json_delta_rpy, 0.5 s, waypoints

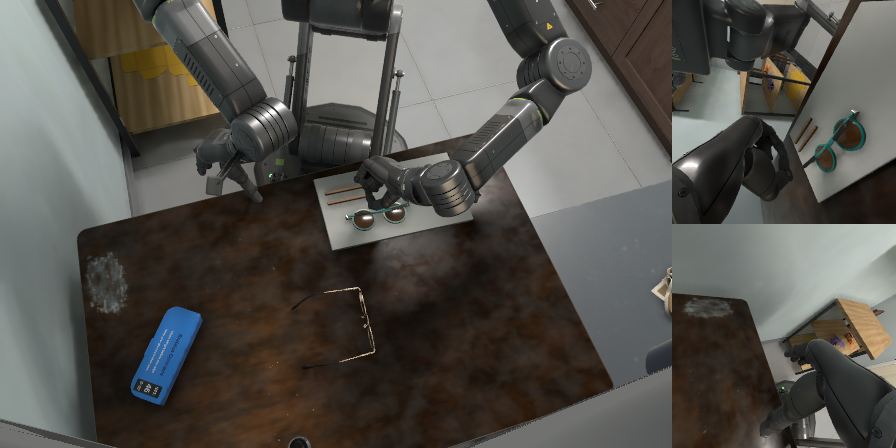R 501 -107 183, 3 7 -100, -39 -92 -7, 96, tips 15 -12 123, 21 106 124, 4 106 125, -13 107 122, -28 104 102. L 439 128 87, 23 -52 -82, 91 41 0, 0, tips 17 -40 106, 19 -50 107, 7 -45 63, -10 -43 56, -22 -42 51. Base. Camera 966 149 1019, -44 -6 -89, -16 99 1

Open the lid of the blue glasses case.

{"right": {"position": {"x": 0.1, "y": -0.5, "z": -0.1}, "thumb": {"thumb_x": 0.0, "thumb_y": 0.1, "thumb_z": 0.0}, "index": {"index_x": 0.0, "index_y": -0.1, "index_z": 0.0}}, "left": {"position": {"x": -8.9, "y": -45.3, "z": 40.8}, "rotation": {"roll": -0.1, "pitch": 0.1, "yaw": -0.1}, "thumb": {"thumb_x": 0.9, "thumb_y": -5.7, "thumb_z": -3.3}, "index": {"index_x": 0.9, "index_y": 4.8, "index_z": -2.7}, "middle": {"middle_x": 0.0, "middle_y": 0.3, "middle_z": 0.6}, "ring": {"ring_x": 0.3, "ring_y": 0.3, "ring_z": 0.1}, "little": {"little_x": 0.6, "little_y": 0.8, "little_z": 0.3}}}
